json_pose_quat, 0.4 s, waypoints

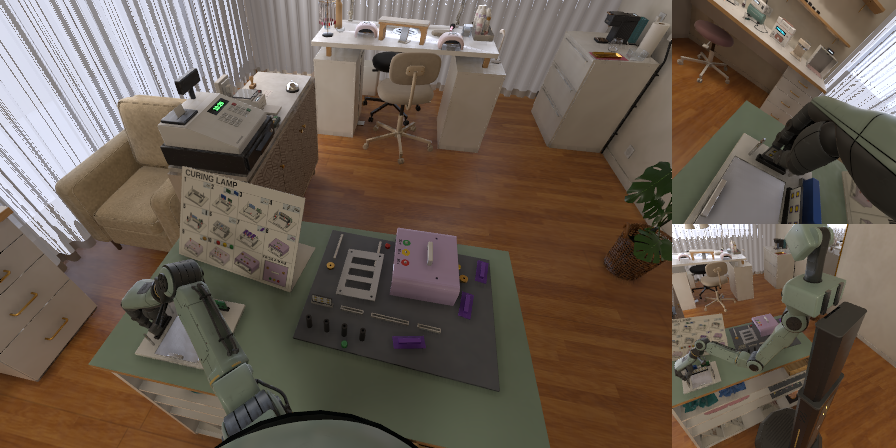R 596 393 76, 3 12 -99, 40 91 12, 0, tips 20 46 148, 31 63 151, 8 65 150, -14 52 67. Base. Camera 110 -13 867, 69 -11 -72, -16 -99 0
{"arm": {"position": [0.596, 0.393, 0.076], "rotation": [0.004, 0.204, 0.977, 0.060], "gripper": 0.000, "thumb": [0.020, 0.046, 0.148], "index": [0.031, 0.063, 0.151], "middle": [0.008, 0.065, 0.150], "ring": [-0.014, 0.052, 0.067]}, "base": [0.000, 0.000, 0.000]}

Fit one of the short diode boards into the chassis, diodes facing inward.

{"arm": {"position": [0.596, 0.393, 0.070], "rotation": [0.009, 0.208, 0.976, 0.065], "thumb": [0.023, 0.061, 0.143], "index": [0.029, 0.053, 0.147], "middle": [0.007, 0.058, 0.146], "ring": [-0.014, 0.052, 0.068]}}
